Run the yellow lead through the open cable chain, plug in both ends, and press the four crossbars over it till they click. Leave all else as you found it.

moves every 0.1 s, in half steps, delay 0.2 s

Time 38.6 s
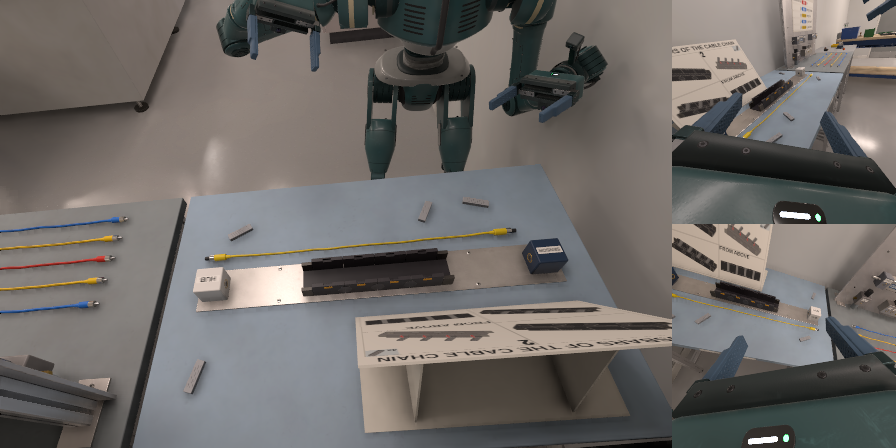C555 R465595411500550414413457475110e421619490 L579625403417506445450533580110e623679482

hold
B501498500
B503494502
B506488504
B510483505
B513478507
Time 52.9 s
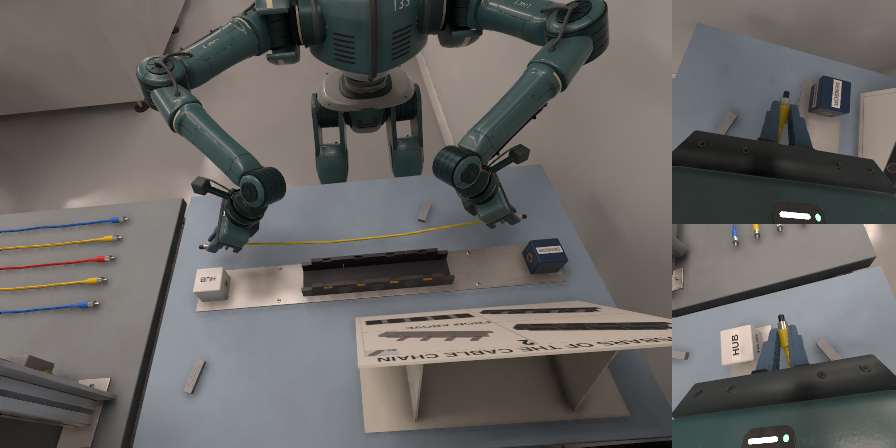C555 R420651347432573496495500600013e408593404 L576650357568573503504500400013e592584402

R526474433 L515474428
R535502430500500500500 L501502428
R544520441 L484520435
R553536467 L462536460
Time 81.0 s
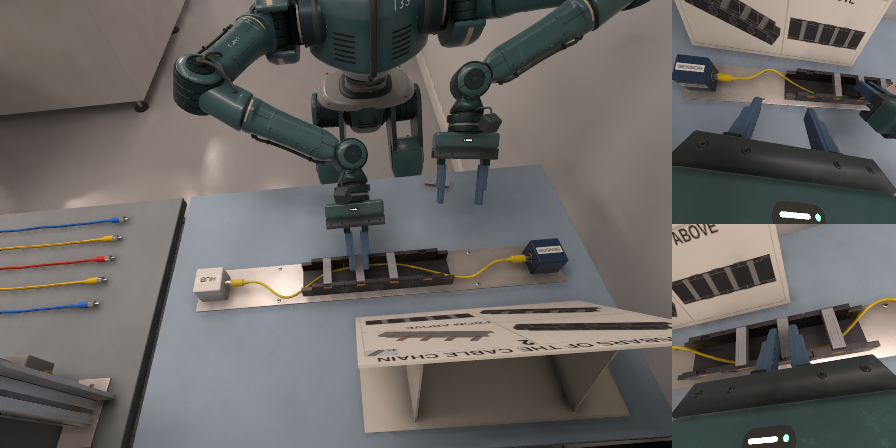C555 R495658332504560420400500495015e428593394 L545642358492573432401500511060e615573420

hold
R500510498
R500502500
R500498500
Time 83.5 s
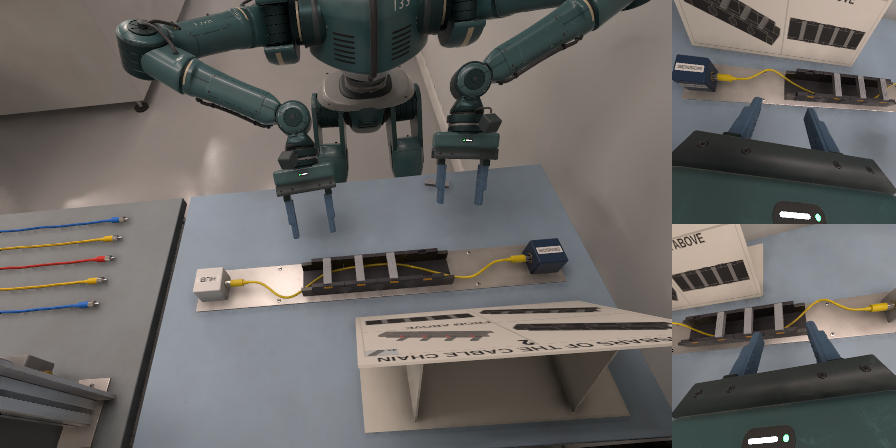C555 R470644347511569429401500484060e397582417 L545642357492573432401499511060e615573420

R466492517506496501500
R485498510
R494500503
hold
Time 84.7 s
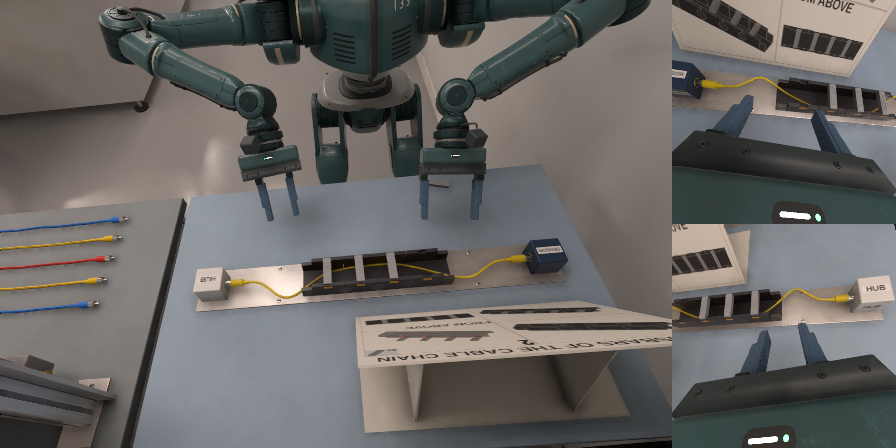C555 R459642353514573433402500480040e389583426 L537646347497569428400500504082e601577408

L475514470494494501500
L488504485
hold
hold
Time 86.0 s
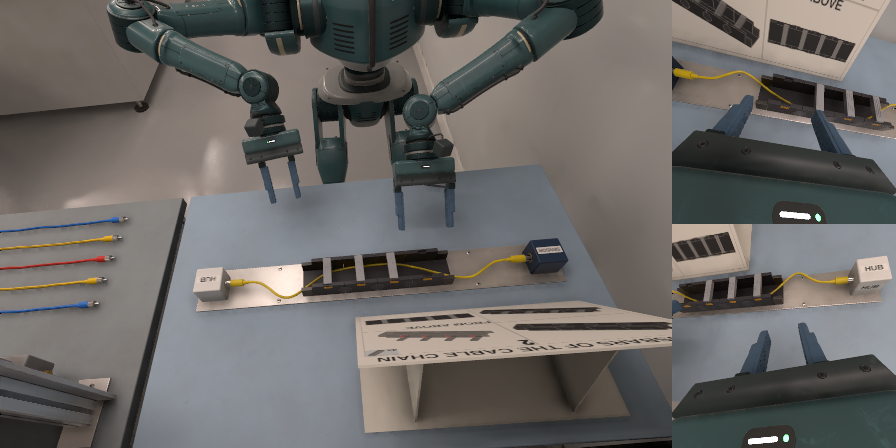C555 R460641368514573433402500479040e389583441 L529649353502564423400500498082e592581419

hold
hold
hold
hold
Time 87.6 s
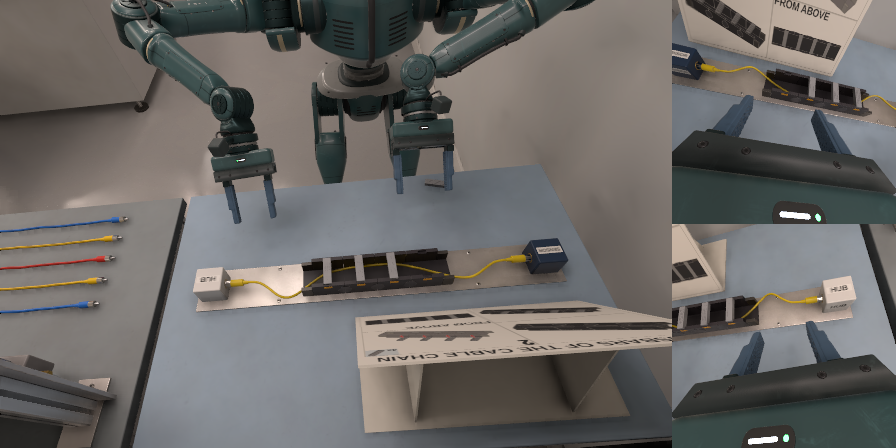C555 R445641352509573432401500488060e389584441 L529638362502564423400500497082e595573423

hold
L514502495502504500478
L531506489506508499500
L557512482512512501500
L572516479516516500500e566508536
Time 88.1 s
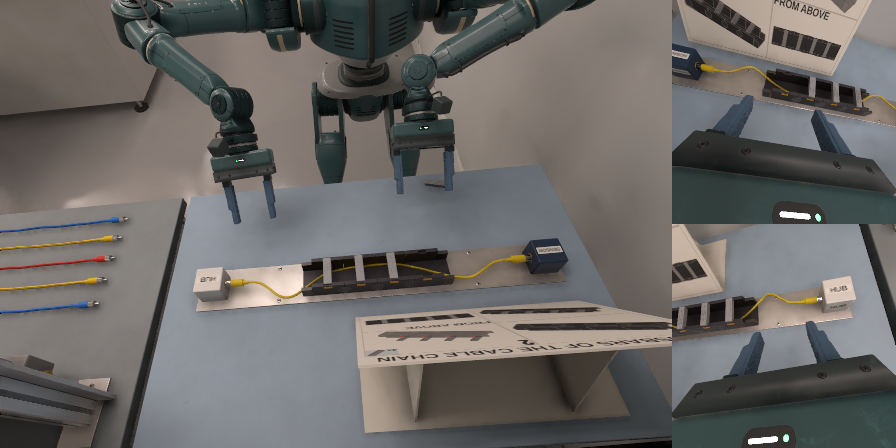C555 R445642352509573432401500488060e389584441 L531638362501565424400500499074e598574425

L561514482512514499500e551504531
L541508488508510499500e530504519
L520502494
L506500497
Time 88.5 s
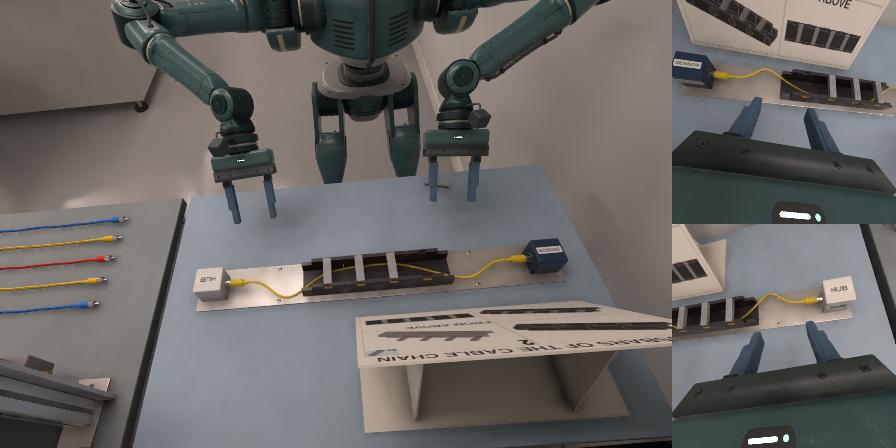C555 R445641352509573432401500488060e389584441 L544641358494572431400500509060e609575431

hold
hold
L499504508500492500482
L498506516502482500500
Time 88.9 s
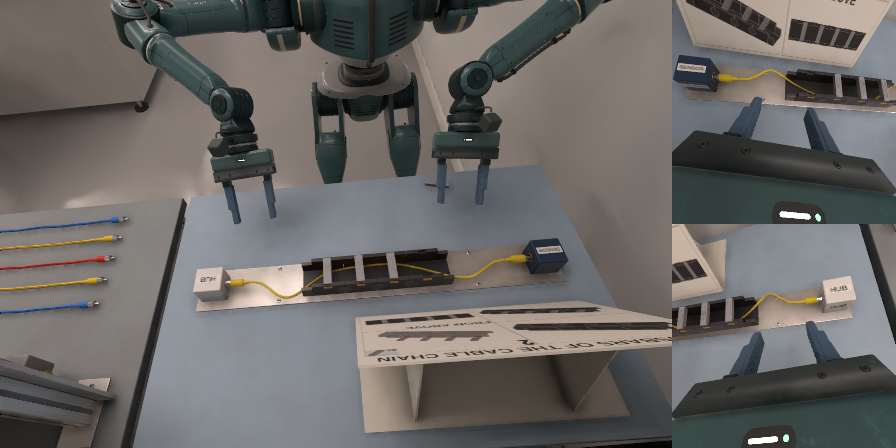C555 R445642352509573432401500488060e389584441 L545642357493573432401500510060e610575431

L496510524502472500500
L495514529502466500500
L495516531500464502500
L495514531502464502500e460494480
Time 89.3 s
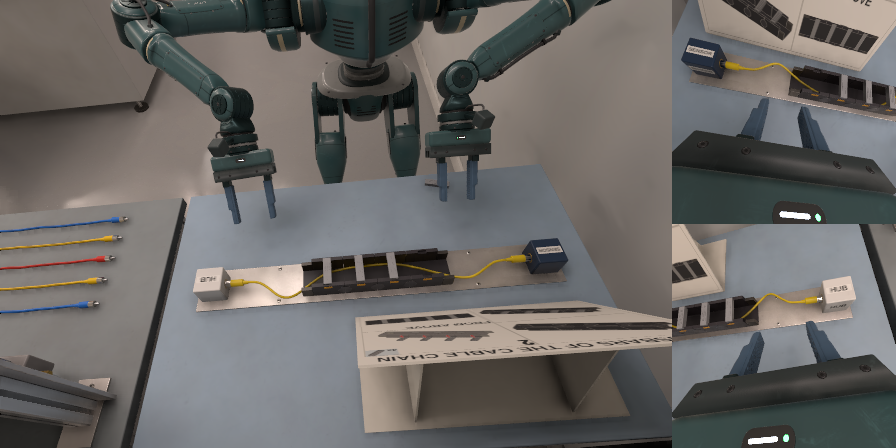C555 R445642352509573432401500488060e389584441 L545644362506574433400500491042e605575428

L495514533502462500500
R500500500 L495512533502462500500
L495514535502464500500
L497516532502464500500
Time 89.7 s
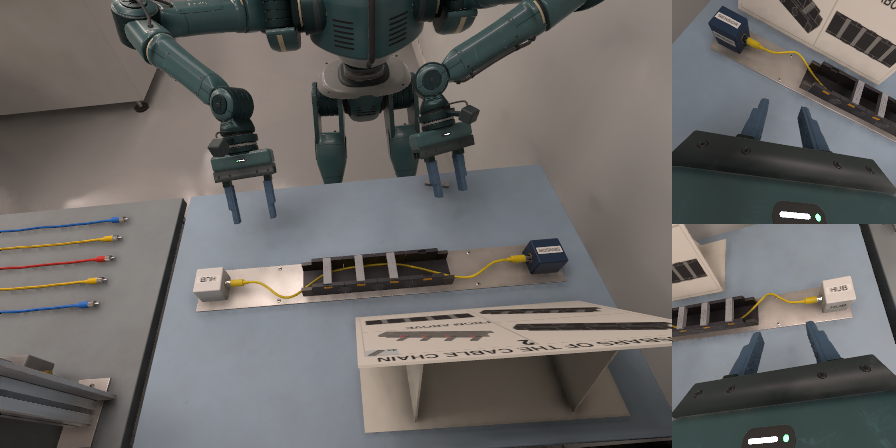C555 R445642352509573432401500488060e389584441 L544646369524574437407500464042e597575423

L495516535502464502500
L493514535502462502500
L493514535502462502500
L493516535502464500500
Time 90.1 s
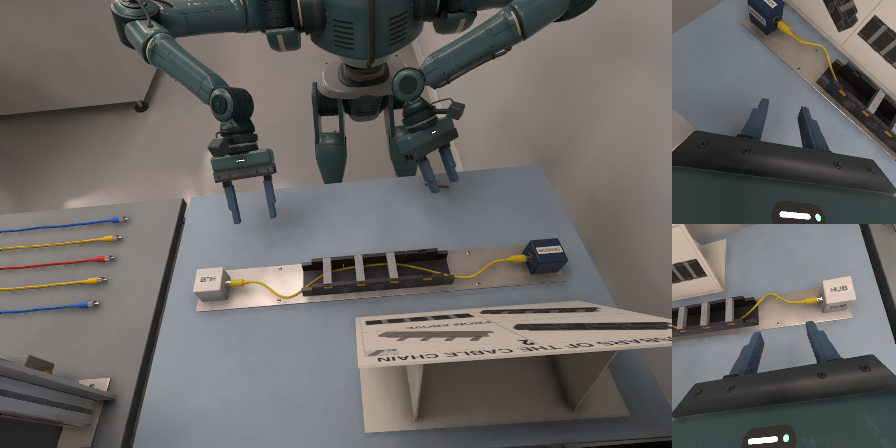C555 R445642352509573432401500488060e389584441 L543649376540575447420499440042e588577419

L495514535502464500500e465508487
L495514535502464502500
L493514535502464502500
L492514537502464502500
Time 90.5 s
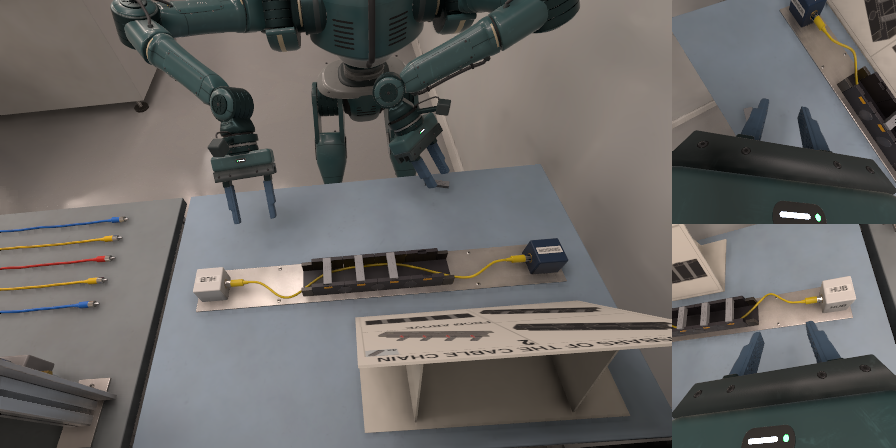C555 R445641352509573432401500488060e389584441 L542652384552575460440499420042e581579416

L492514537502462502500
L493514535502464502500e471504495
L493510529502472500500e470490499
L494508521500478500500e480492500
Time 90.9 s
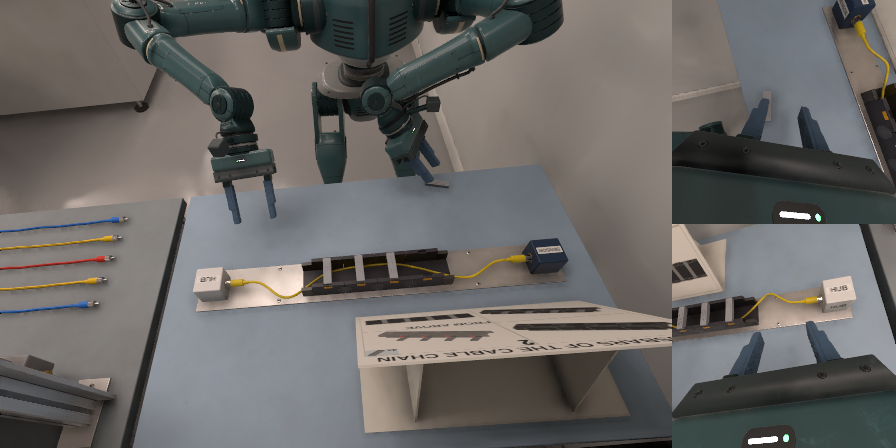C555 R445642352509573432401500488060e389584441 L540655392560576477464500407042e575582415

L497504510
L500502504500496502500
hold
hold
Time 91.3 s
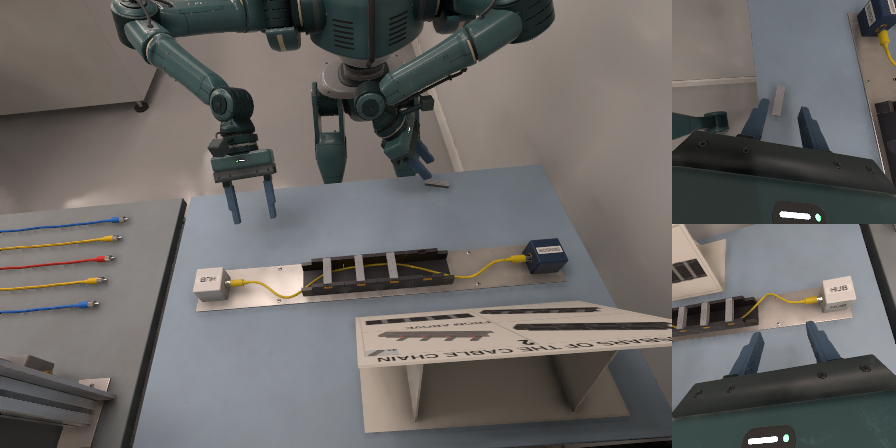C555 R445642352509573432401500488060e389584441 L540656395562577483474500404042e573581414

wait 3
L508508499
L516518498
L526530499
L532536499
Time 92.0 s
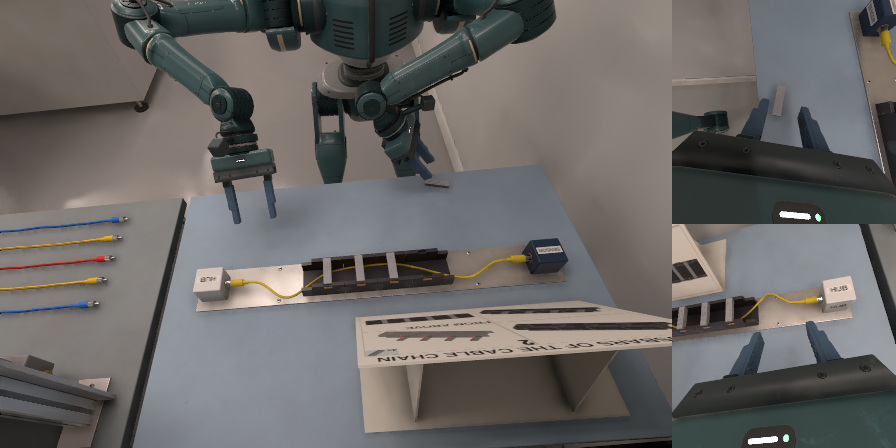C555 R445642352509573432401500488060e389584441 L541657395562577483474500404042e574582414

L526536499
L516530498
L506524499
L502518500500498498500
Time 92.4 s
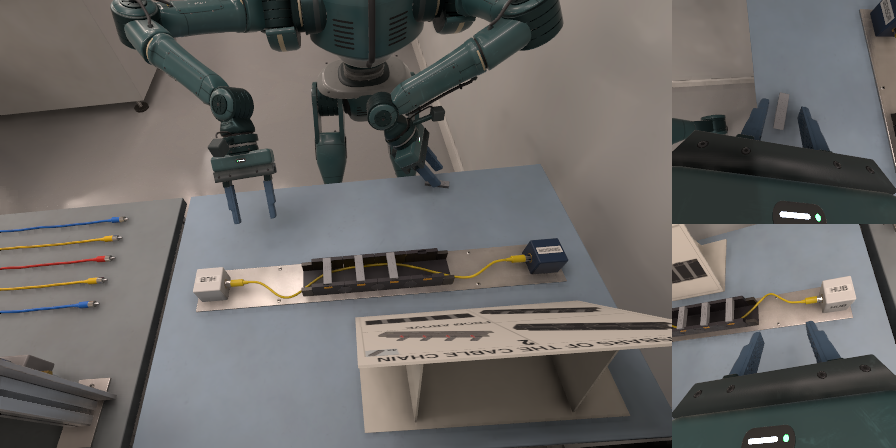C555 R445642352509573432401500488060e389584441 L546665395562577483474500404042e577586414

L500510500
L500502500500500500500
hold
L500500500500500500460
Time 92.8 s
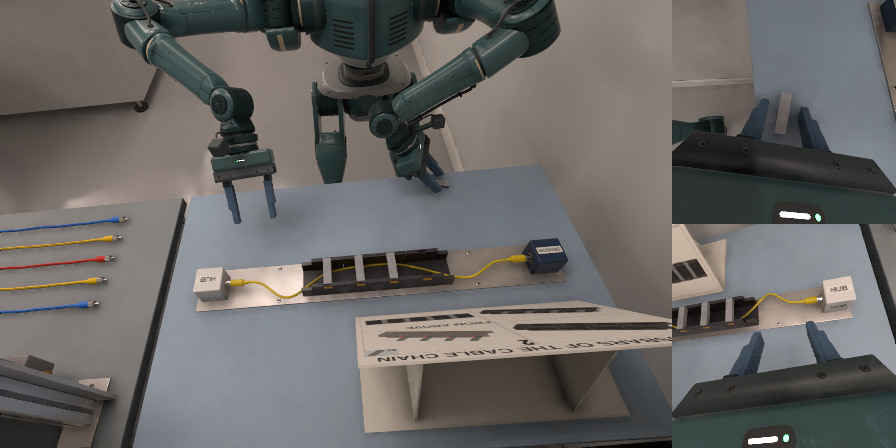C555 R445642352509573432401500488060e389584441 L547668395562576483474500403042e577587413

L500500500500500500460
L500500500500500500460
hold
hold
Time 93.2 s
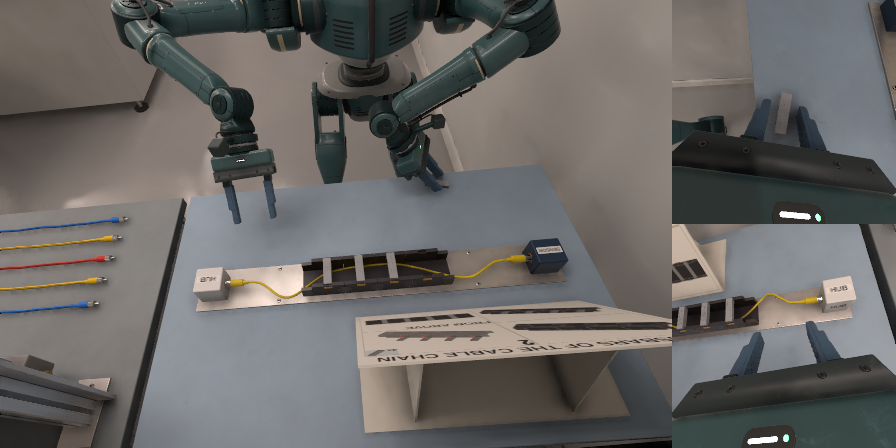C555 R445642352509573432401500488060e389584441 L547668395562576483474500403032e577587413

hold
hold
hold
hold
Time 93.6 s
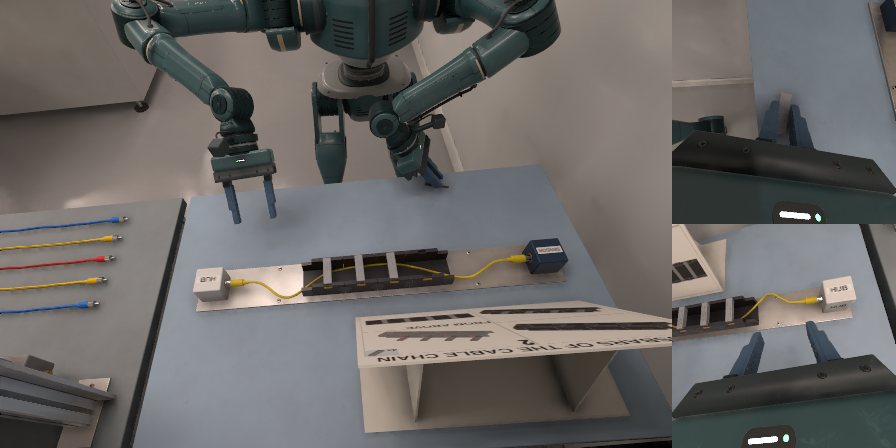C555 R445642352509573432401500488060e389584441 L547668395562576483474500403015e577587413

hold
L500484500500504500500
L500466496500510500500
L494450480500520502500
L490446463500530502500
L485460445500534500500
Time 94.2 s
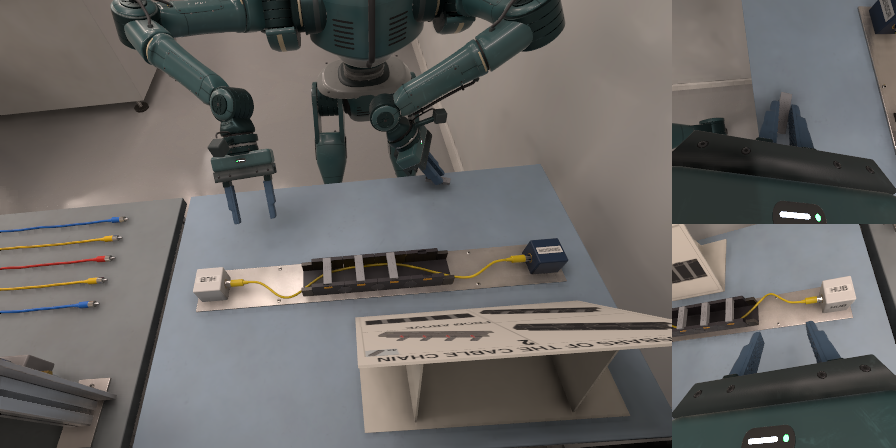C555 R445642352509573432401500488060e389584441 L547663394561577480469500405015e578585414

L481476434500538500500
L479486430500538502500
L479490428500538502500
L479492428500538502500e500494502
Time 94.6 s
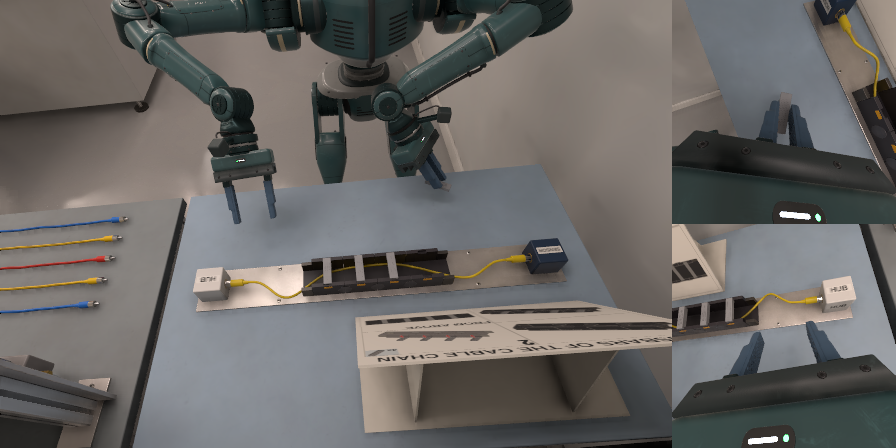C555 R445642352509573432401500488060e389584441 L542655379552578464442500418015e580579416

L479492428500540502500
L477490428500540502500
L479492428500538502500
L479492428500538500500
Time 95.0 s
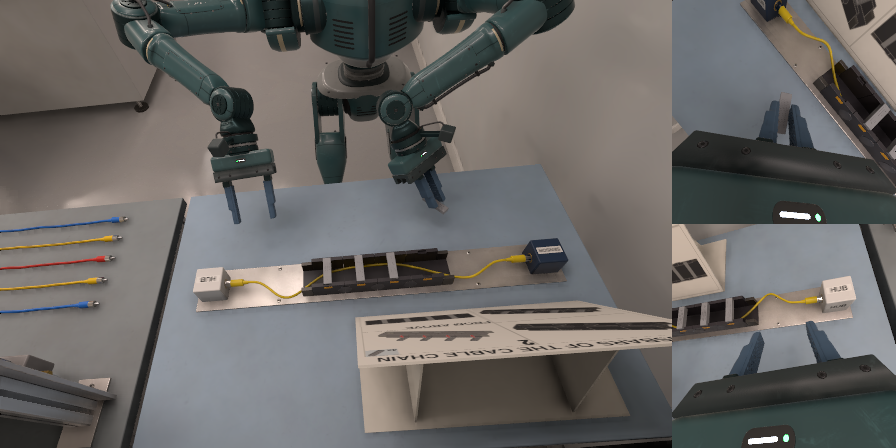C555 R445642352509573432401500488060e389584441 L538653364538579452421501438015e580579416

L477492430500538500500
L477492430500540502500
L477492432500540502500
L477494434500538502500
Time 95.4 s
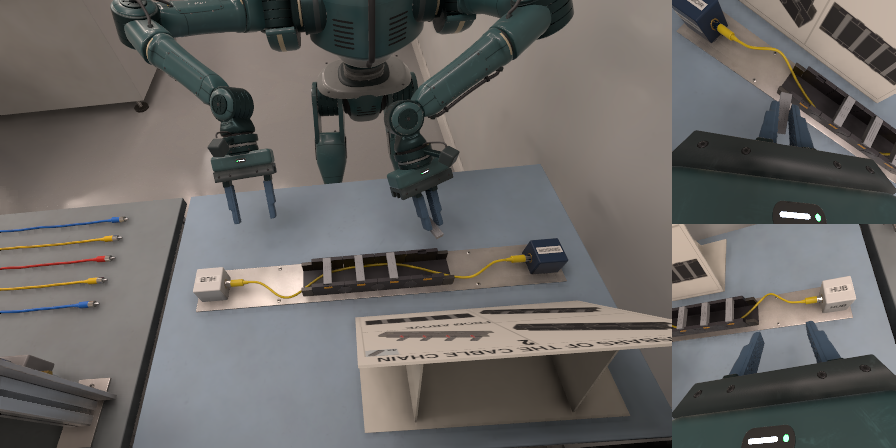C555 R445642352509573432401500488060e389584441 L533652348523579444407501463015e581582416

L478498438500536502500
L486510457500532502500
L492518479500524500500e506512499
L495514492500512500500
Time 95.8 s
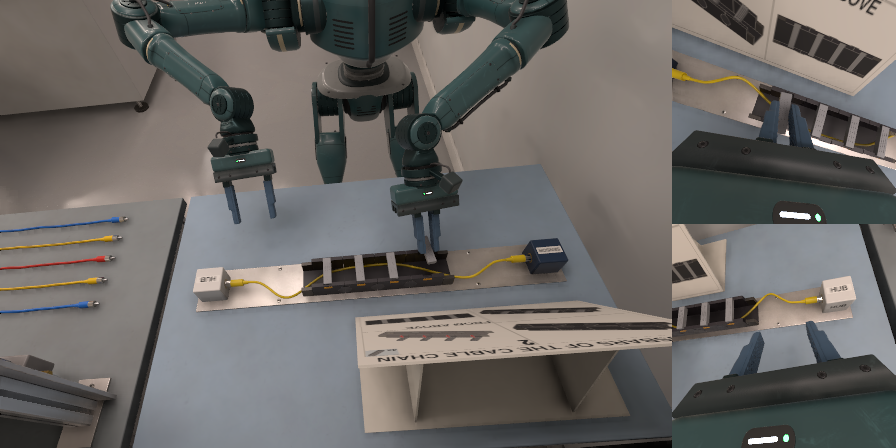C555 R445642352509573432401500488060e389584441 L528652336507580440401500489015e581586414

L498506498
hold
hold
L500500500
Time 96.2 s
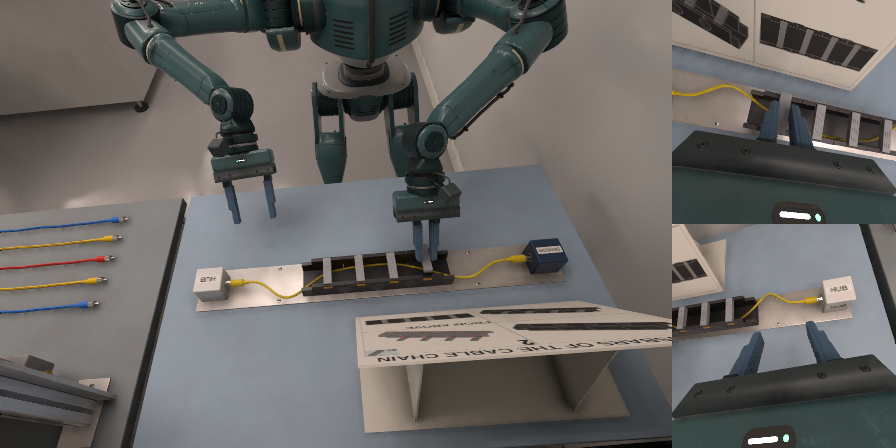C555 R445642352509573432401500488060e389584441 L528654335503580440400500495015e581587414

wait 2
L500514502502502500500
L500528502502504498500
L502524500
L502512500
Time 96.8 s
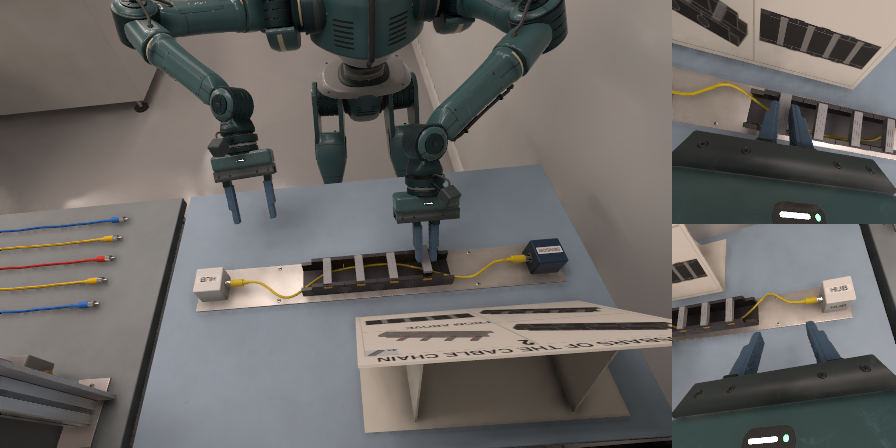C555 R445642352509573432401500488060e389584441 L528657335503581441400501496015e581589414

L500504500
L500504498498500500500
L500506498492500499500
L500510500490500499500
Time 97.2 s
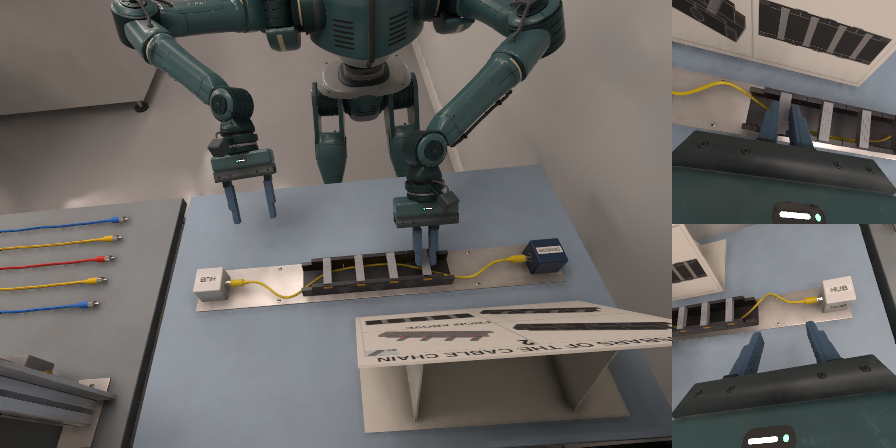C555 R445642352509573432401500488060e389584441 L528658334503580440400501496015e580589414

L500518500494500499500
L502526502
L502528502502500500500
L502526500
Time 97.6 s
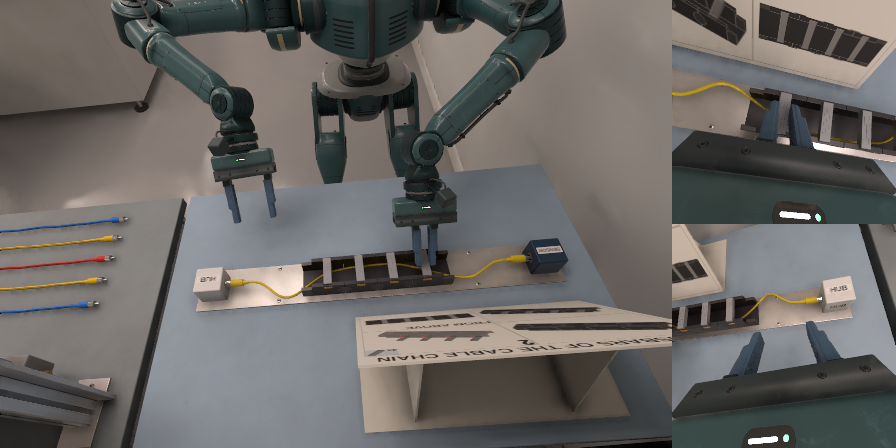C555 R445641353509573432401500488060e389584441 L528659335504576435400502496015e581590414

L500516500
L500504500
L500500500
hold
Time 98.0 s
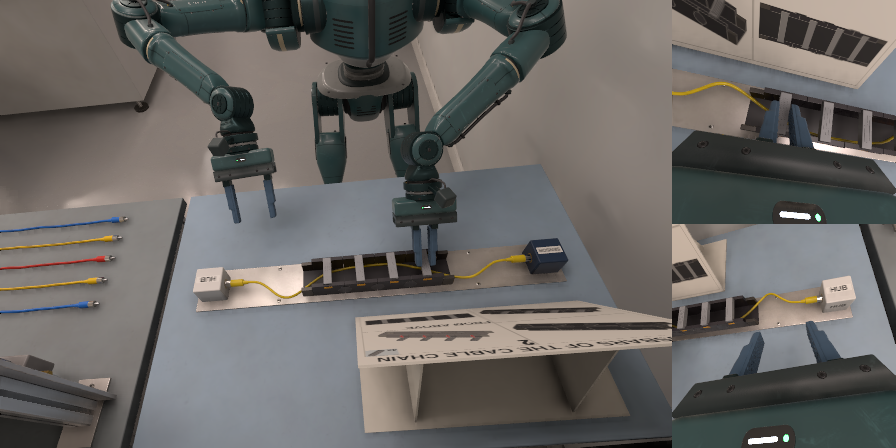C555 R445642352509573432401500488060e389584441 L528659335504576435400501496015e581590414

L500498500
hold
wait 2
L500498500500500500519
hold
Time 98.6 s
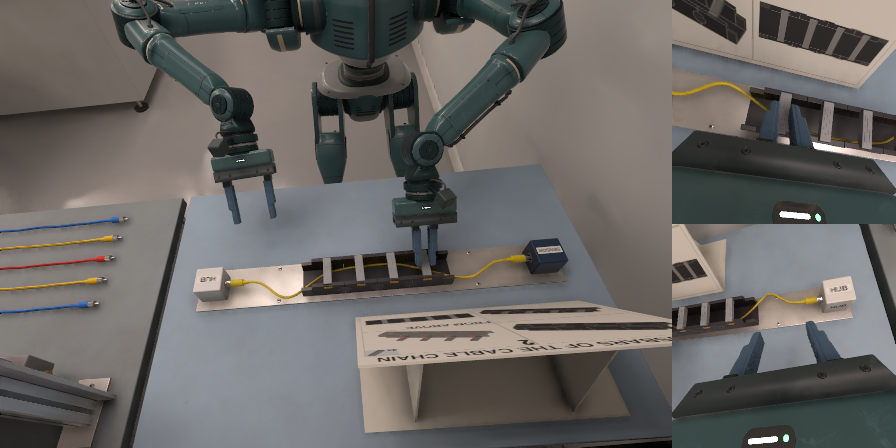C555 R445642352509573432401500488060e389584441 L528659335504577436400502496015e581590414

hold
hold
L500498500500500500506
L500488504
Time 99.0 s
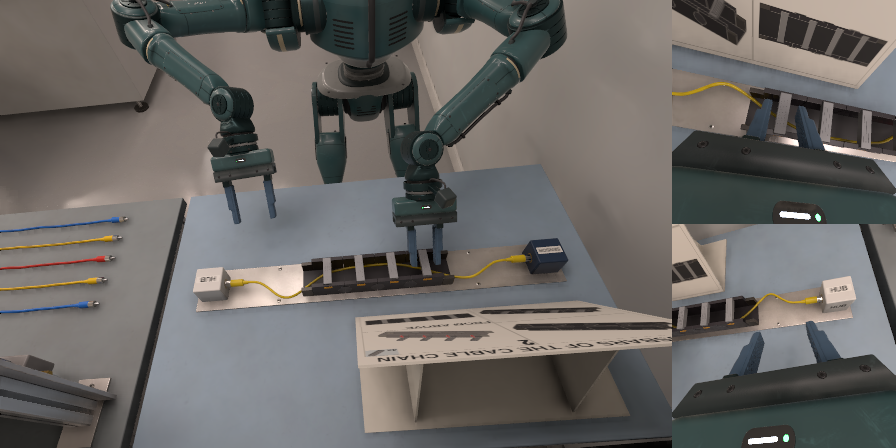C555 R445642352509573432401500488060e389584441 L528659335504577436400502496034e581589414

L503476510500502500500
L515460527498506502500e534464515
L528452543498508502520
L544456558496510500500
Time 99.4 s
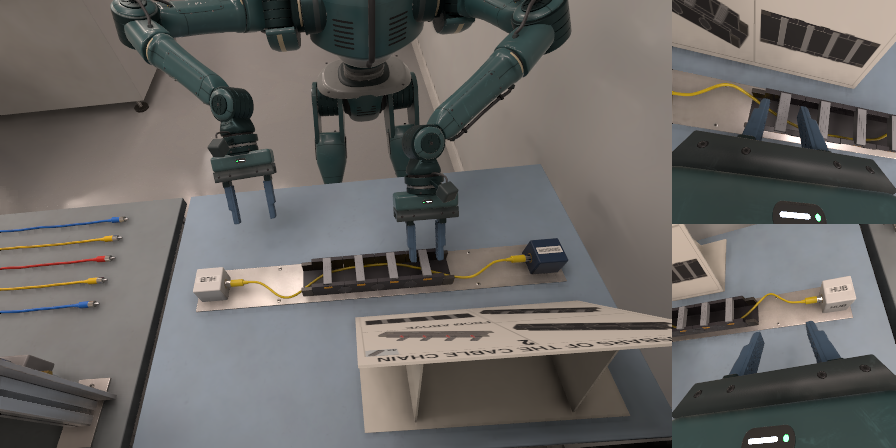C555 R445642352509573432401500488060e389584441 L529654337502576435400501498040e585585415

L553464565496512500500
L555468565496512500500
L550472559496510500500
L537480545498508500500
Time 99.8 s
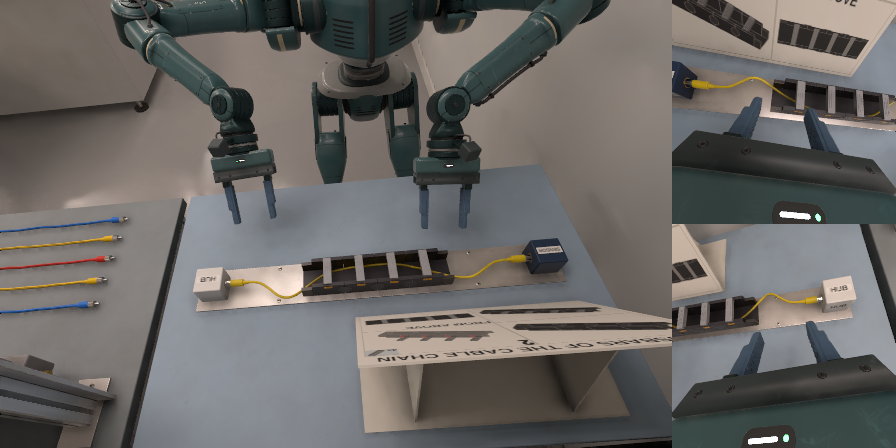C555 R445642352509573432401500488060e389584441 L540645351496574433400500506060e602578425

L523488528500506500500e531490527
L511496513e514492515
Le502496504
hold
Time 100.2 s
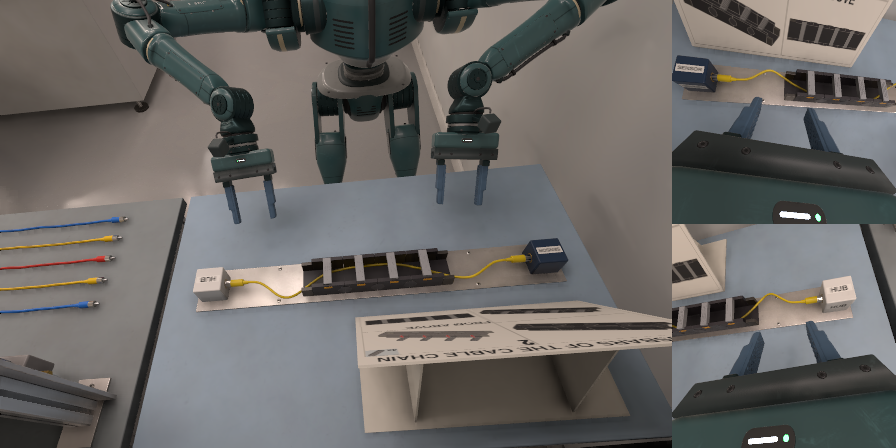C555 R445642352509573432401500488060e389584441 L545641357493573432401500511060e610576431

hold
hold
hold
hold
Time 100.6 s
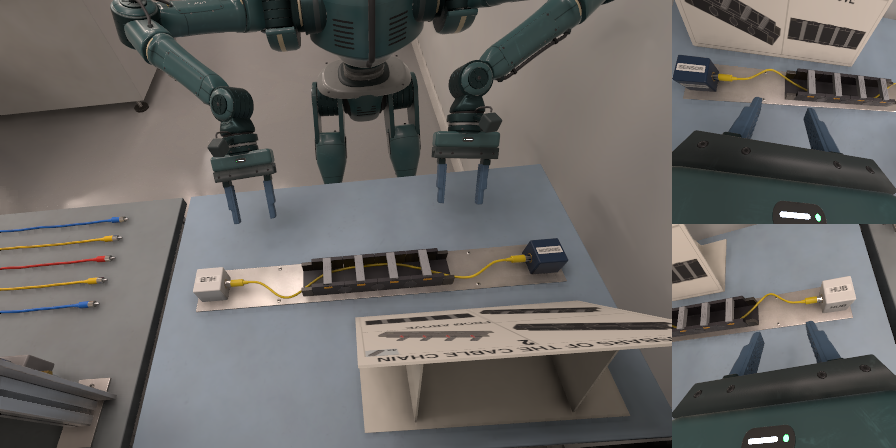C555 R445642352509573432401500488060e389584441 L545641357493574433401500511060e610576431

hold
hold
hold
hold
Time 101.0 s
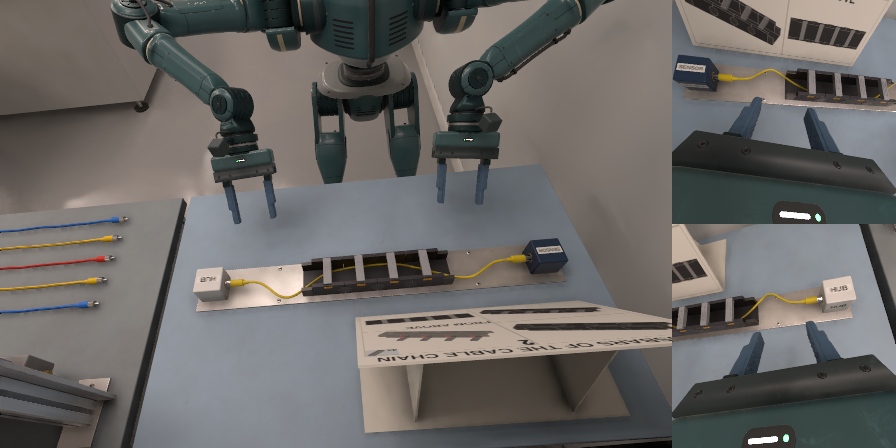C555 R445642352509573432401500488060e389584441 L545641357493574433401500511060e610576431

hold
